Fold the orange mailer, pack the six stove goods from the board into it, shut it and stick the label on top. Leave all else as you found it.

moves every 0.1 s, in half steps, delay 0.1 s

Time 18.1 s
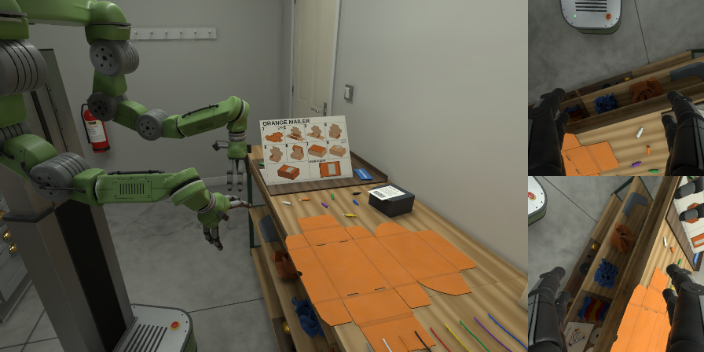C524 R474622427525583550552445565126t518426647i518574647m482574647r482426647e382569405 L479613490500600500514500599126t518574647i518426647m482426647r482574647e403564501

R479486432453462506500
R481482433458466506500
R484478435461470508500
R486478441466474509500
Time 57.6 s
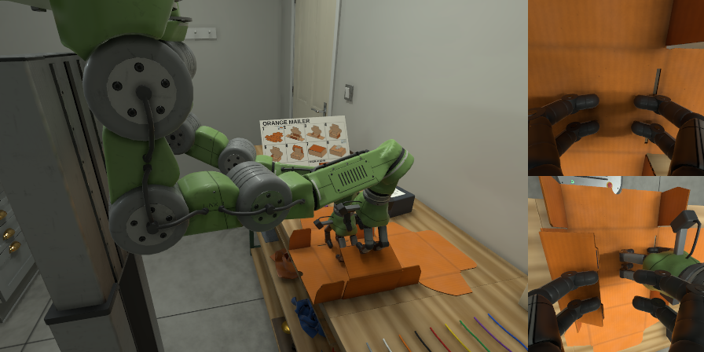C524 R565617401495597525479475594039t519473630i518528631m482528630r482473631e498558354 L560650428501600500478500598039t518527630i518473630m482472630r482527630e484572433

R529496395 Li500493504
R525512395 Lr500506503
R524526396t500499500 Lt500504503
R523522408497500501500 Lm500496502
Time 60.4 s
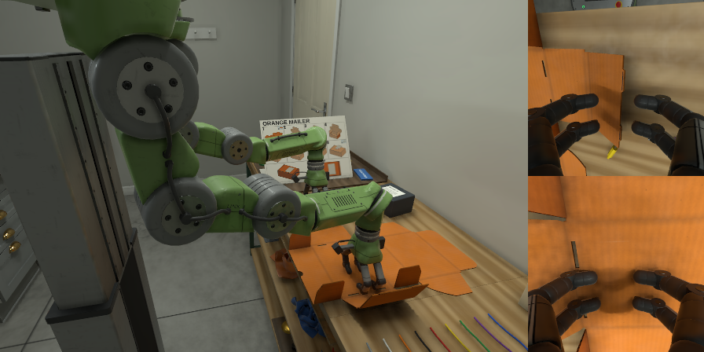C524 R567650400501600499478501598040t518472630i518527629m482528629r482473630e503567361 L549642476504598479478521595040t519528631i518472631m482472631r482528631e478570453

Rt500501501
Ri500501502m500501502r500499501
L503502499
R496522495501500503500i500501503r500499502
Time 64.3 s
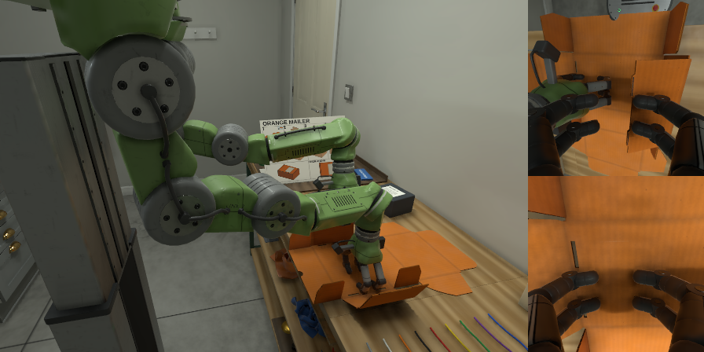C524 R567650400501600500478500597038t519473630i518527630m482527630r482472630e503567362 L560619423505597475478525594039t519527630i518472631m482472631r482528630e479562437

L484490587
L476498608
L472512610
Rr500495503 L472528606t500501500
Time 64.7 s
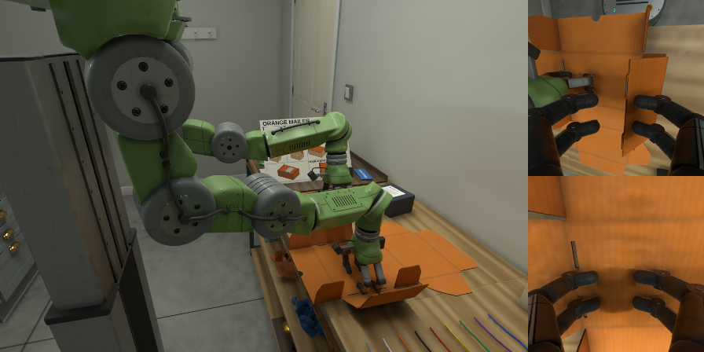C524 R567650400501600500478500597038t519473630i518527630m482527630r482472630e503567362 L556617440506597475478526594040t519528630i518472631m482472631r482528630e476563442

Rt500496502 L476526594502500501500
L489478547511500502500
Ri500508504 L501430503518500505500
L505438484517500504500
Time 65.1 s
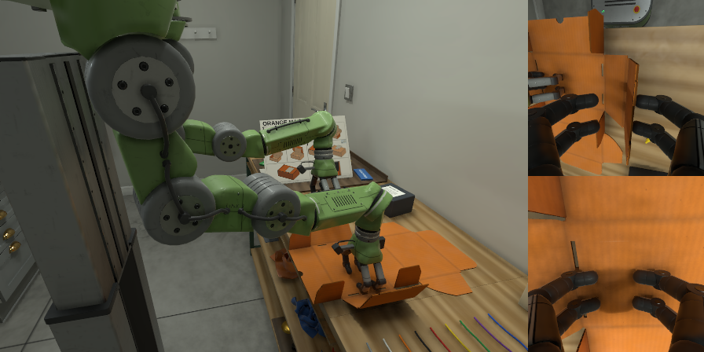C524 R567650400501600500478500598039t519472630i518527630m482527630r482472630e503567361 L552616455505597478478522595041t519528630i518472631m482472631r482528630e476561445

Rm500507503 L505474489t500499500
L502498497
hold
hold
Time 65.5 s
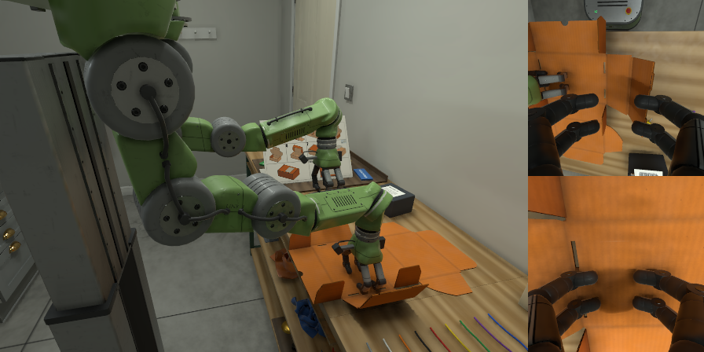C524 R567650400501600500478500597039t519472630i518528630m482528630r482473630e503567362 L552611453504599484478517596040t519528630i518472631m482472631r482528630e476559444

Ri500508505r500495504 Lt500505506i500495506m500494506r500505506
Lt500517513i500481514m500480514r500520514
Rr500494504 Lt500534516i500465516m500464516r500536516
Lt500536511i500461510m500461510r500539510
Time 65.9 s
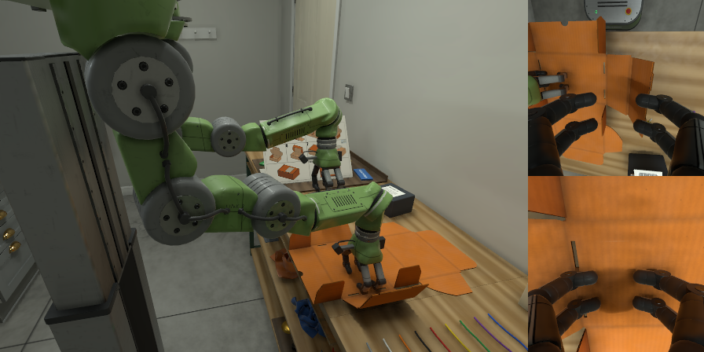C524 R567650400501600500478500598040t519472631i518528630m482528631r482473631e503567362 L552611454504599483478517596062t519538640i518460641m482460641r482540641e476559444

Lt500527504
Lt500515499i500487499r500513499
Rm500505503 Lm500497499
Ri500509505
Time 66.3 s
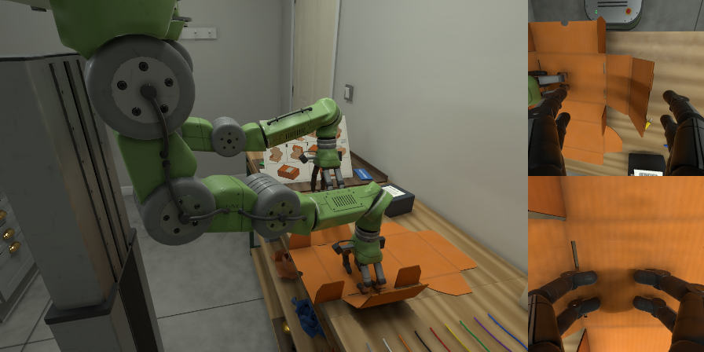C524 R567650400501600500478500598040t519472631i518527630m482528631r482473631e503567362 L552611454504599483478517596126t519572647i518427647m482426647r482573647e476559444

R496522495t499494502i500512504m500508502r500491503 L508502498t500496500i500502500m500502500r500497500
R495506497t499488506i500520509m500516508r500483508 L537512490506500502500t500489500i500508500m500508500r500491500
R495488497t499482511i500530515m500522514r500473515 L571522482509500504500t500487500i500512500m500512500r500488500
R495474497t499478513i500532515m500528515r500469515 L587526480512500503500t500490500i500511500m500511500r500489500
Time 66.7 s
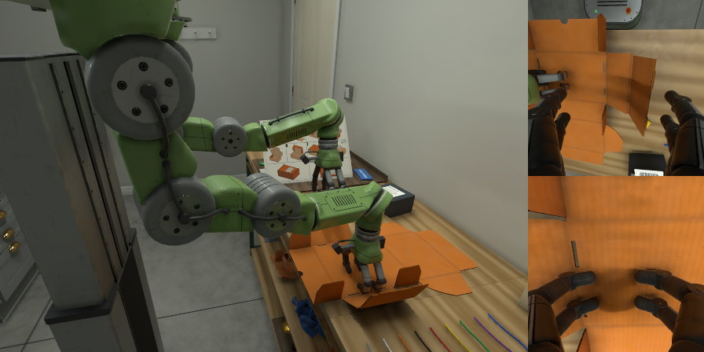C524 R567649400501600500478500597055t518464635i518535635m482536635r482465635e503566361 L557612452503599486478514596118t519566647i518432647m482432647r482568647e483559444

R491470499t500486509i500528508m500523509r500473509 L587526480515500503500t500493500i500510500m500511500r500489500
R479474515t501494505i500514503m500505504r500485504 L579528477516500501500i500511500m500511500r500488500
R466478528t501501501i500494500m500494500r500501500 L570530476514500500500t500496500i500511500m500511500r500489500
R461492532t501501500i500487500r500511499 L560538481510500499500t500495500i500510500m500511500r500489500
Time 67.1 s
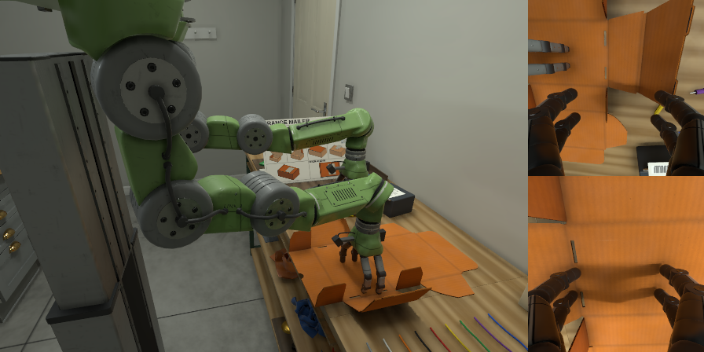C524 R565643402500600500478500597103t518447646i518566647m482560647r482435647e499565361 L575619448499600495478505597095t519557647i518445647m482446647r482554647e499556442

R464506529m500495499r500511499 L548546488508500498500t500493500i500511500m500511500r500488500
R479520518i500494500r500507500 L531556496t500492500i500511500m500511500r500488500
R493528507r500503500 L514560500t500492500i500511500m500511500r500488500
R501530503 L504550500t500492500i500511500m500512500r500488500
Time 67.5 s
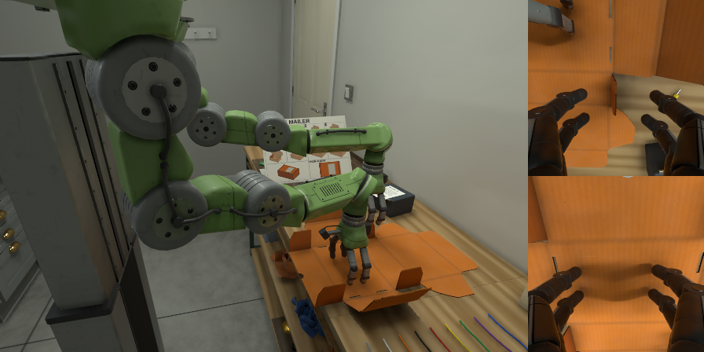C524 R559645407500600499478501598089t518448646i518553647m482552646r482447647e498566363 L584629446499600500478500597075t519549647i518458647m482458647r482540647e508555441

R499530502 L500536500t500491500i500511500m500510500r500495500
R497532498 L498520499501500498500t500492500i500505500m500505500r500495500
Rr500504501 Lt500489500i500505500m500504500r500497500
Rr500505501 Lt500496499i500507498m500507498r500492498
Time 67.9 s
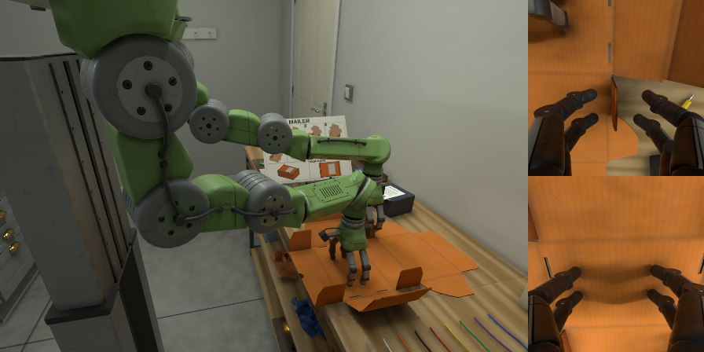C524 R560646408501600501478500597087t518448646i518552646m482551646r482445646e499565364 L583635446500600500478500597054t519538647i518468647m482468647r482532647e509556440

Rm500502501 Lt500485497i500525493m500524493r500475493
Rt500499501r500506502 Lt500497500i500500499m500499500r500500501
Ri500501501r500507502 Lt500490498i500509498m500508498r500492498
L503502502t500503501i500487503m500488503r500513503
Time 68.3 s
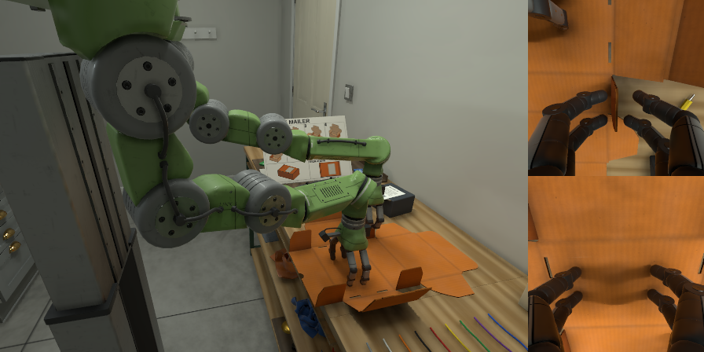C524 R560646408501600501478500597087t518448646i518552646m482551646r482445646e499566364 L583635446500600500478500597032t519528646i518480644m482480645r482520645e508556440

Rr500508502 L505502503t500502501
Rm500503501 Lm500491502
Ri500502502r500509502 L503504502
hold
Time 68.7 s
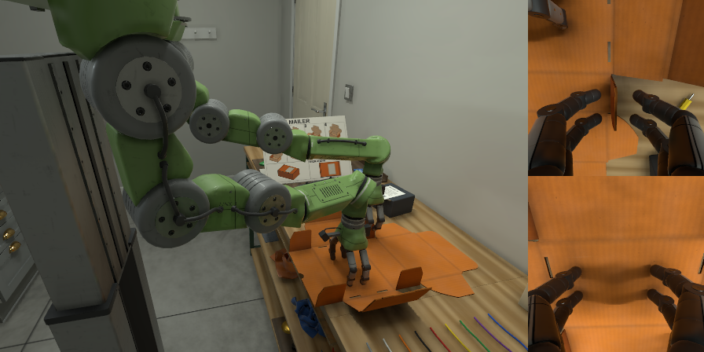C524 R560646408501600500478500597087t519448647i518552646m482551646r482445646e499566364 L584635446500600500478500597043t519530647i518471646m482471647r482529646e509556441

Rr500510501
Ri500502501m500504500r500510501 Lm500510502r500490502
Rr500511501 Lm500519495r500481495
Rt500498500 Lm500519494r500481494
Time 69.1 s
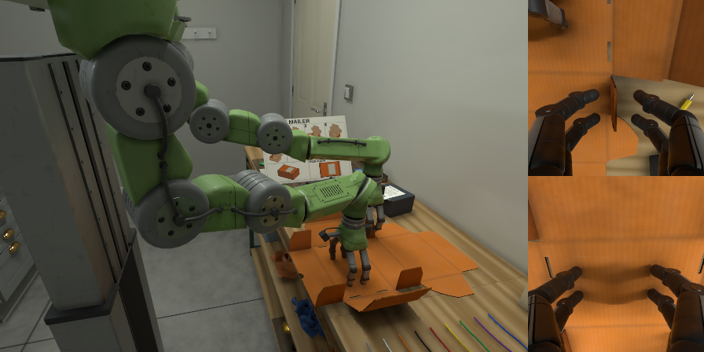C524 R560646408500600501478500597087t519449647i518552647m482552647r482445646e499565364 L584635446500600500478500597044t519530647i518470646m482474648r482526648e509556441

Rr500511501 Lm500519493r500481493
Rt500497500 Lm500518491r500482491
Rr500512502 Lm500517491r500483491
Lm500517490r500483490
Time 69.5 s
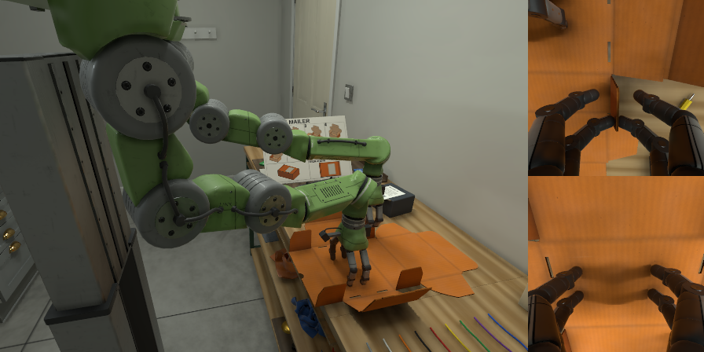C524 R560646408500600500478500597087t519449647i518552647m482552647r482446646e499565364 L584636446500600500478500597044t519530647i518470646m482493641r482507641e509556441

Rr500513502 L503500502m500517490
Rt499497499r500513501 Lr500483490
hold
Rt500501500
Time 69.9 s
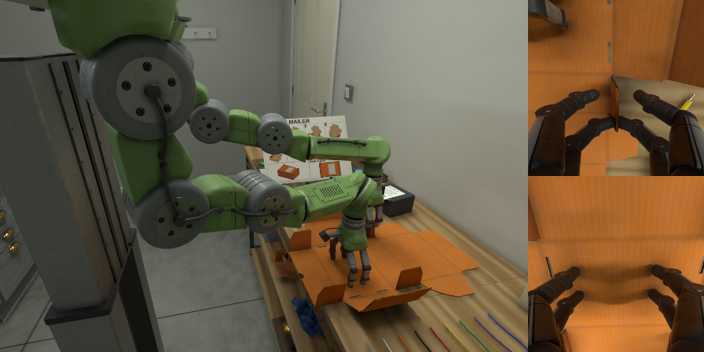C524 R560646407501600500478500597091t518446646i518553647m482553647r482446646e499566364 L583636446500600500478500598044t519530647i518470646m482493641r482507640e509556441

Rr500513502
hold
Rt500501500r500514502
Ri500500501
Rt500501500 L505500503
hold
Ri500499501
Rm500502500r500515502
hold
L502500504
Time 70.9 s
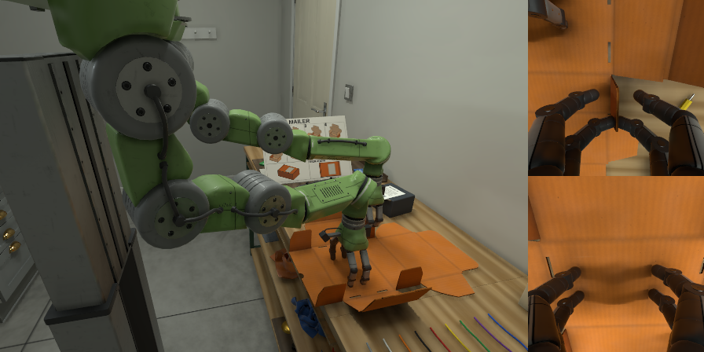C524 R560646407501600500478500597090t518448647i518553646m482553647r482447646e499566364 L584636446500600500478500598044t519530647i518470646m482493641r482507640e509556441

L499496502
Ri500498501m500501500e500518500 L493490500e494500498
Rr500516502e500516500 L485486497e476514497
L478482493
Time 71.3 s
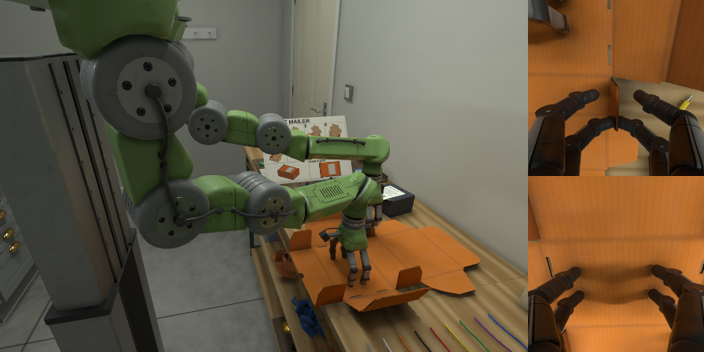C524 R560646407501600500478500597089t518448647i518553646m482553647r482447646e499567364 L582634446500600500478500597044t519530647i518470646m482493641r482507641e506557440

L470480491
Rm500501500 L466482490
Ri500497501 L459488486
L457494482
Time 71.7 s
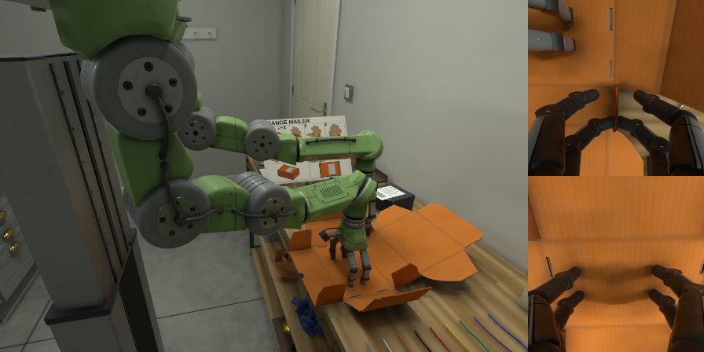C524 R560646408501600500478500597089t518448647i518553646m482553646r482447646e499566364 L575630444500600500478500597044t519530647i518470646m482493641r482507641e498561439

Rr500517501 L454504480
L451514480
L451524483
Ri500496502m500500501 L451530488
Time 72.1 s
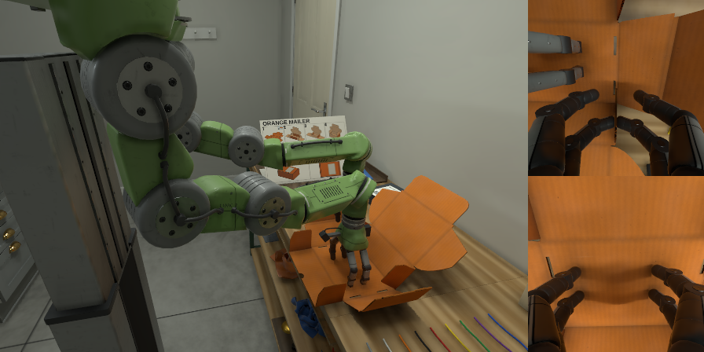C524 R560646407501600500478500597090t518448647i518553646m482553646r482447646e499566364 L565631440501600501478500597044t519530647i518470646m482493640r482507640e488565437

Rr500518502 L455536492
L463538495
L478534498
Rr500518501 L490530501
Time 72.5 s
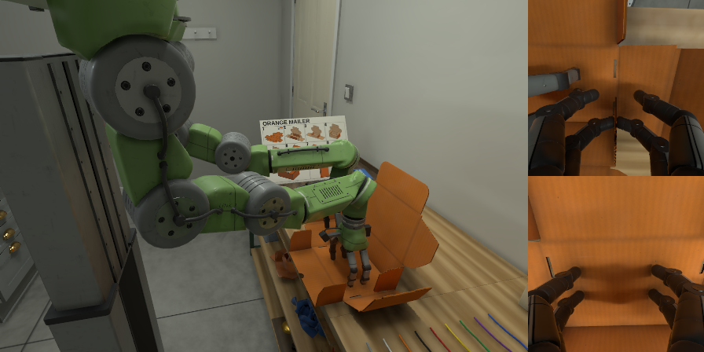C524 R560646408501600500478500597089t518448647i518553646m482553647r482447647e499567364 L558636438501600500478500597044t519530647i518470646m482493640r482506640e480569436

Ri500495502m500499500 L498524503
L500522507
Rr500519501 L503518509
L504516512
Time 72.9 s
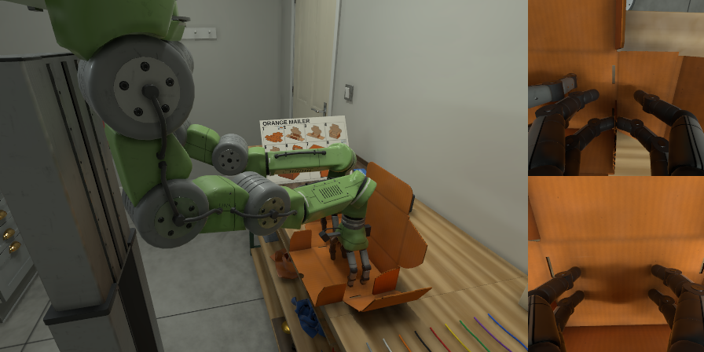C524 R560646407501600500478500598089t518448647i518553647m482552647r482447647e499566364 L556638439501600501478500598044t519530647i518470646m482493639r482506639e479570437

hold
hold
hold
Ri500494501 L504520505
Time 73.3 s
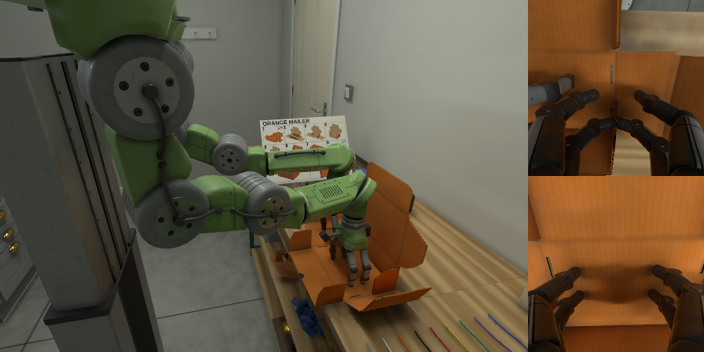C524 R560646407501600500478500598090t518448647i518553647m482552647r482447647e499566364 L556638439501600500478500598044t519530647i518470646m482493639r482506639e479570437

L504522505
Rr500519500 L504522505
Ri500493501 L504522505500500504500
Rr500520500
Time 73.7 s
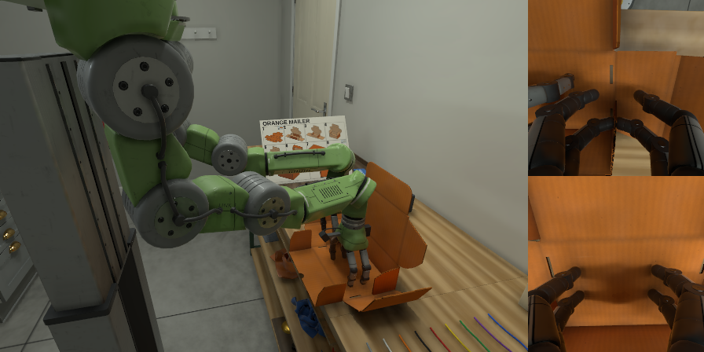C524 R560646408501600500478500598089t518448647i518553646m482552647r482449646e499566364 L556638439502600501478500598044t519530647i518470646m482493639r482506638e479570437

hold
Rr500517501
R495526497t500503500m500497500r500513501
R495492497t500508500i500490500m500492499r500512496
R493454496t500512495i500487496m500488495r500513491
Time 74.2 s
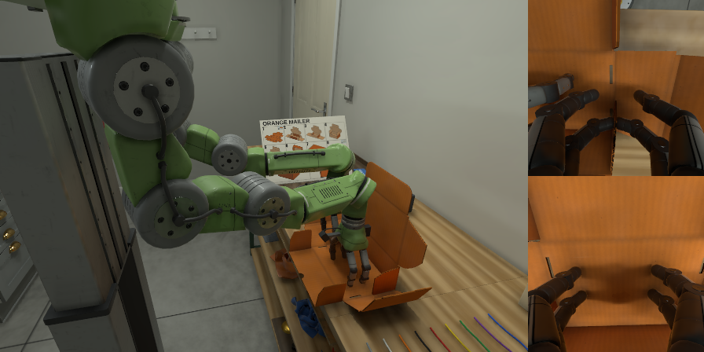C524 R559646407500600500478500598083t518450647i518550647m482549646r482457646e498566363 L557638439502600501478500598044t519530647i518470646m482493638r482506638e479570437

R494412491499500497500t500510494i500488492m500488491r500510486
R482402476502500494500t500507493i500488485m500487485r500509488
R455426455504500483500t500506492i500489487m500489488r500509492
R436456437506500475500t500511490i500490492m500489493r500510497
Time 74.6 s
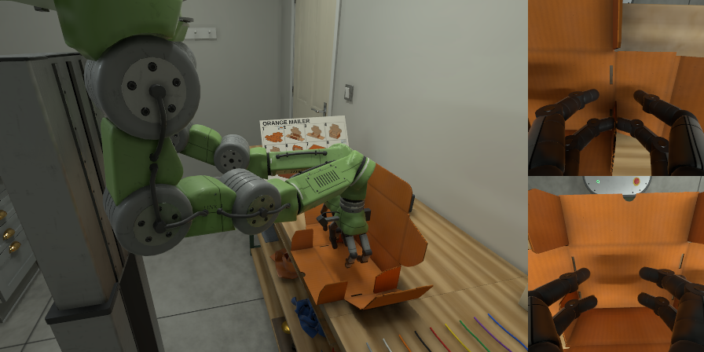C524 R555629403507600501478500598054t518462639i518532633m482532633r482470632e489564356 L558638440502600500478500598044t519530647i518470646m482493638r482506638e479570437

R424472425507500471500i500490497m500490498r500506499
R422474421506500468500t500507495i500494500m500494500r500505500
R420480420507500467500t500504498i500495500m500496500r500502500
R419486422507500464500t500506499
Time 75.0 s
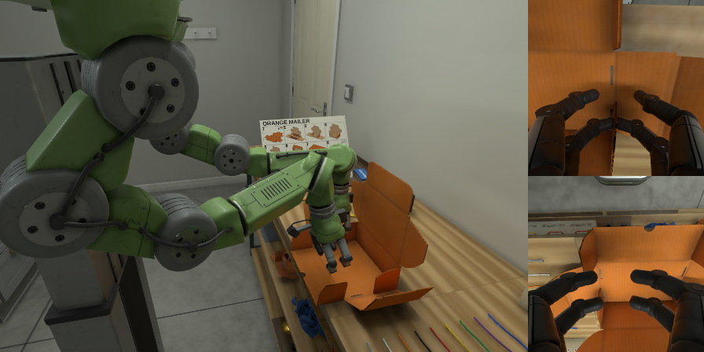C524 R539623387529595507478500598035t518473631i518524631m482524631r482477631e461566336 L558638440501600501478500598044t519530647i518470646m482493638r482506638e480570437

R433504433508500458500t500506497i500488495m500488495r500511495
R454524449511500450500t500501500i500499500m500499500r500501500
R481542471511500445500t500502499i500496498m500496498r500504498
R500550488511500445500t500500502i500505502m500505502r500495502
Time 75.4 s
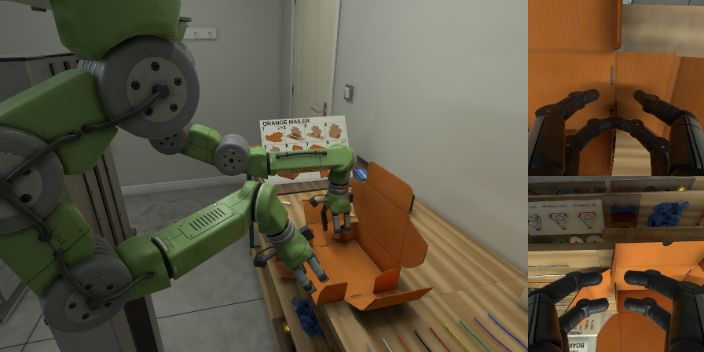C524 R530626376559580512479501598026t518477630i518519629m482519629r482481629e440569314 L558638440501600501478500598044t519530647i518470646m482493638r482506638e480570437

R512552503512498451500i500504501m500504501
R516550508510498459500
R521540511507498474500r500498501
R528530508
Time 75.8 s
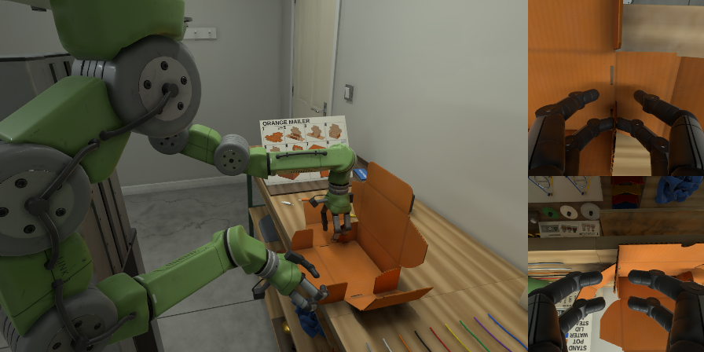C524 R534636377578560517478501598029t518477631i518522630m482522630r482478630e441575308 L558638440501600501478500598044t519530647i518470646m482493638r482506638e480570437

R531524508
R528524508
R519516507
hold
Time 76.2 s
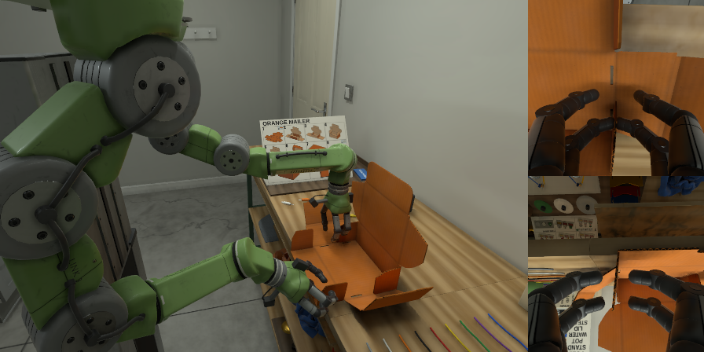C524 R540640379579559518478500597029t518477631i518522630m482522630r482478631e442578313 L558638440502600501478500598044t519530647i518470646m482493638r482506638e480570437

L494518501
hold
Rt500503500i500498500m500498500r500502500
Rt500506500i500495500m500495500r500505500
hold
Rt500504500i500495500m500495500r500505500
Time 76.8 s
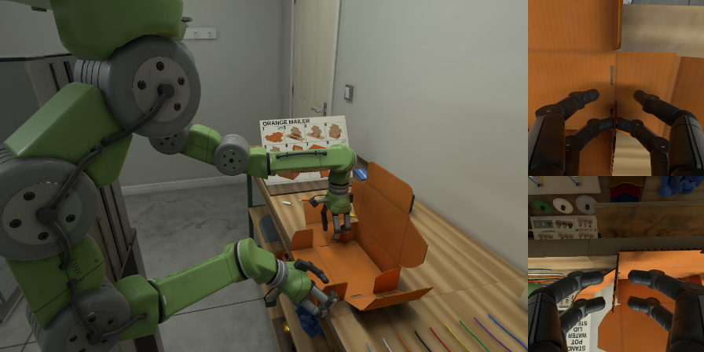C524 R540640379579559518478500597022t518481631i518520630m482520630r482480631e442578313 L558638440501600501478500598044t519530647i518470646m482493638r482506638e480570437

Rt500502500i500495500m500495500r500505500
Rt500502500i500495500m500495500r500505500
Rt500503499i500495500m500495500r500505500
Rt500503500i500495500m500495500r500505500
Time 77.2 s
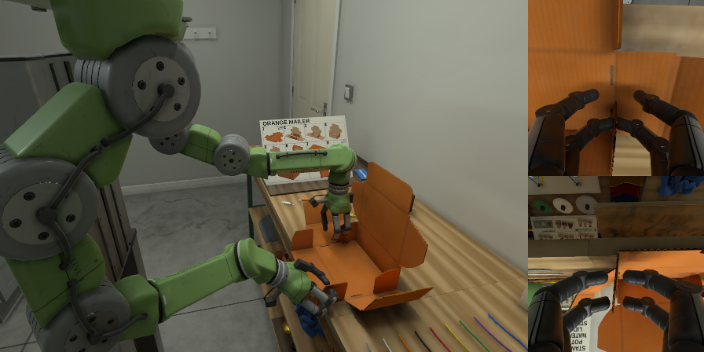C524 R540640379579559518478500597013t518485631i518514630m482514630r482486631e442578314 L558638440501600501478500598044t519530647i518470646m482493638r482506638e480570437

Rt500504500i500495500m500495500r500505500
Rt500504500i500495500m500495500r500505500
Rt500504500i500495500m500495500r500505500
Rt500504500i500501500m500495500r500500499
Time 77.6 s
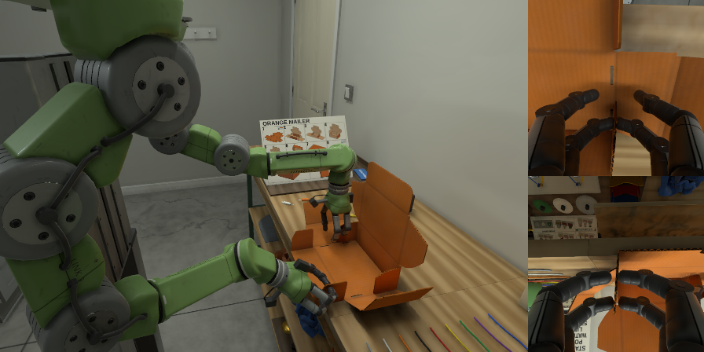C524 R540640379579559518478500597004t518489631i518510631m482509630r482491631e442578313 L558638440501600501478500598044t519530647i518470646m482493638r482506638e480570437

Rt500504500m500499500r500499499
Rt500504500i500501499m500501500
Rt500501499i500496498m500496498r500505498
Rt500506495i500487493m500487492r500513493
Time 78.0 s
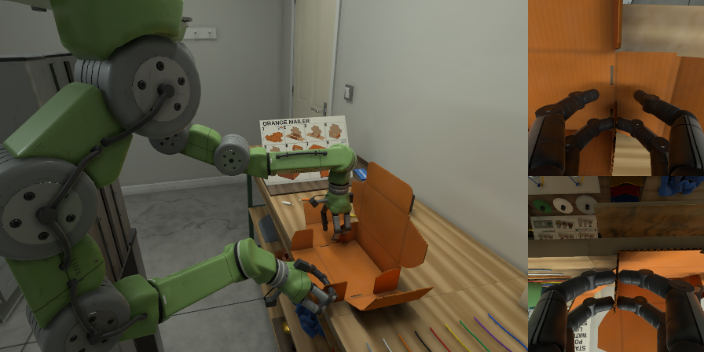C524 R540640379579559518478500597001t518493631i518510631m482507631r482490631e442578313 L558638440501600501478500598044t519530647i518470646m482493638r482506638e480570437

Rt500510491i500480487m500480486r500520487
Rt500512490i500479485m500479484r500521485
Rt500512491i500480486
hold
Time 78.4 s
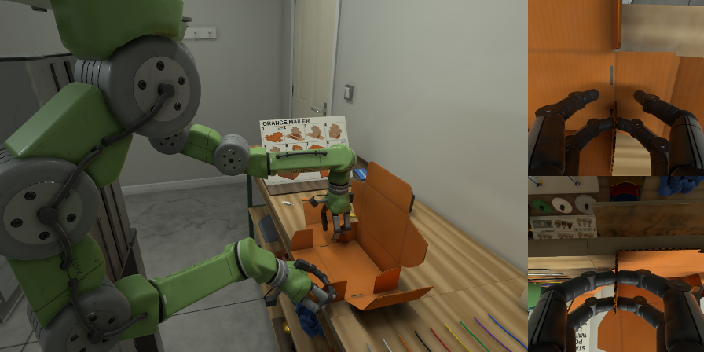C524 R540640379579559518478500597000t518494630i518508630m482507630r482492630e442578314 L558638440501600501478500598044t519530647i518470646m482493638r482506638e480570437

hold
R504498500496500509500
R507494504493500519500e505502522
R511490505491500530500e509504534
R518488505490500538500
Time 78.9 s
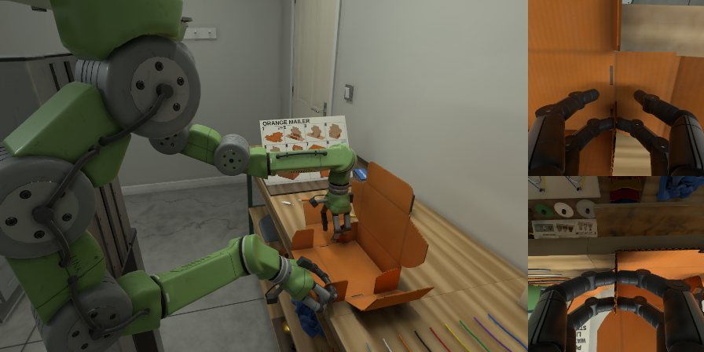C524 R540639379574566517478500597000t518494630i518507630m482507630r482492630e442578317 L558638440501600501478500598044t519530647i518470646m482493638r482506638e480570437

R523488505489500547500
R526490507486500555500
R531490511484500561500
R536492514484500566500m500479487r500519488
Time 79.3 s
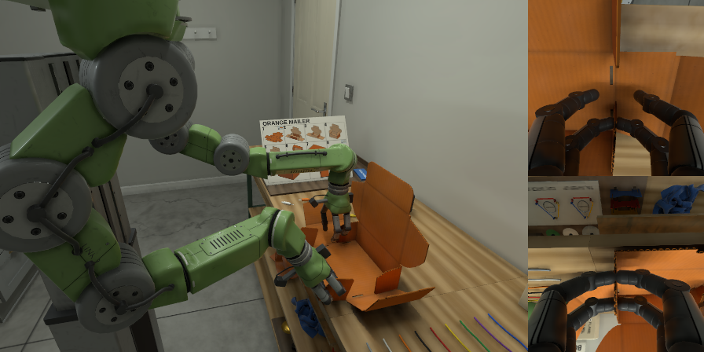C524 R544637380548587511477500597000t518493630i518507630m482507629r482492629e454578332 L558638440502600501478500598044t519530647i518470646m482493639r482506638e480570437

R541498514484500566500
R541506514484502566500m500478486r500520488
R537512512484502561500
R531518511487502553500
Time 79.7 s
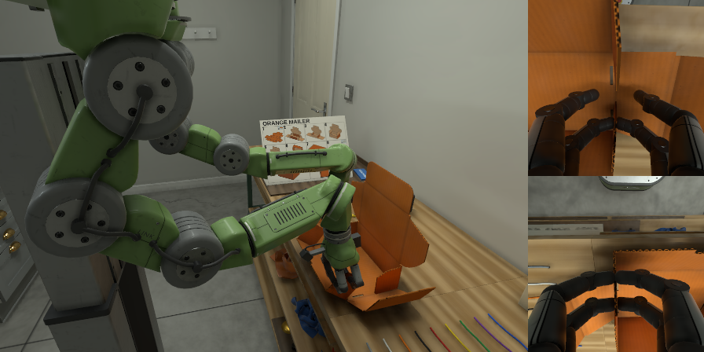C524 R550634382507600502477500597000t518492630i518506629m482507629r482493628e482572347 L558638439502600501478500598044t519530647i518470646m482493639r482506638e480570437

R519518507492502535500
R505520503495502516500
hold
hold
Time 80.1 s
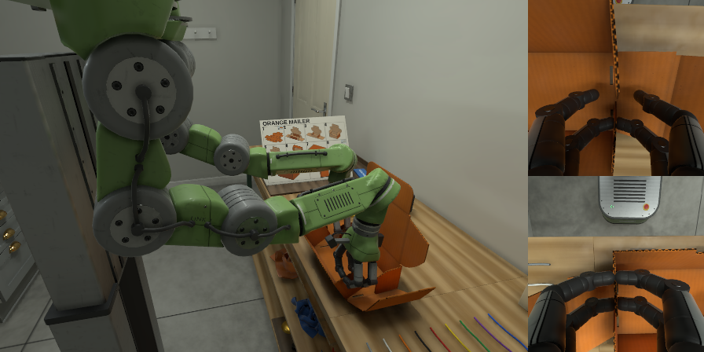C524 R554634383487599497476500597000t518492629i518506629m482507630r482493629e493568352 L558638439501600501478500598044t519530647i518470646m482493639r482506638e480570437

Rt500484510i500510505m500486492r500513493
Rt500478511i500510506
Rt500477511
R494518498498502503500t500483506i500507505
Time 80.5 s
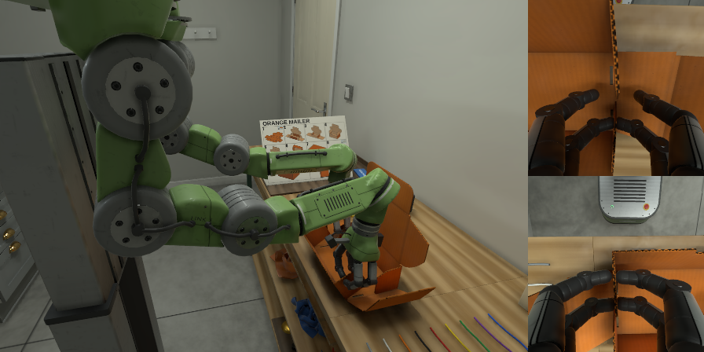C524 R554635383488599497477500597020t518477639i518513633m482507629r482492628e492568352 L558638440501600501478500598044t519530647i518470646m482493639r482506638e480570437

Rt500498502i500502503
Rt500504501i500500503m500492497r500509496
Ri500500503
R497510501t500504499i500501503
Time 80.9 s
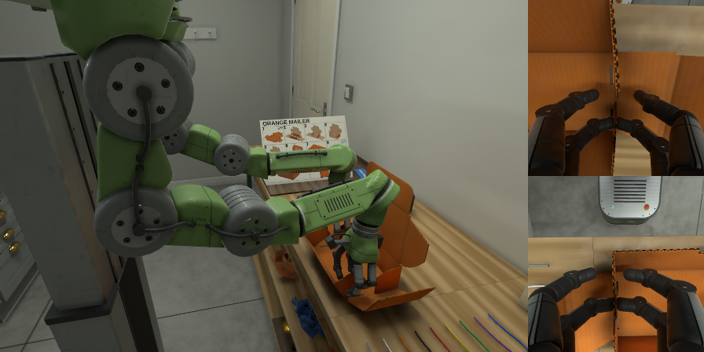C524 R554636383487599497477500597029t518472642i518517637m482506629r482492629e492568352 L558638440501600501478500598044t519530647i518470646m482493639r482506638e480570437

hold
hold
R507516504
R516524505
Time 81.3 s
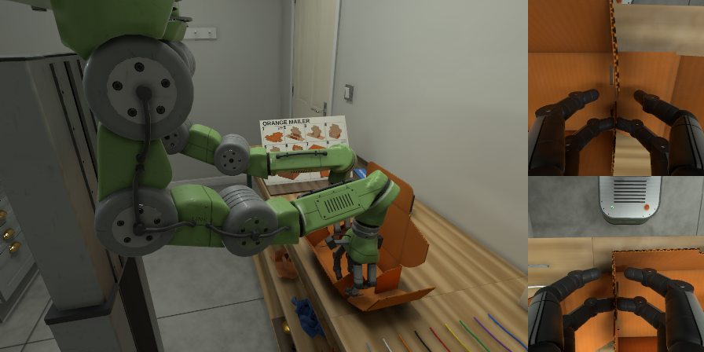C524 R554636383487599497477500597027t518474641i518518640m482507629r482492629e493568352 L558638440501600501478500598044t519530647i518470646m482493639r482506638e480570437

R520530506
R520532506
R517530504
R512526503
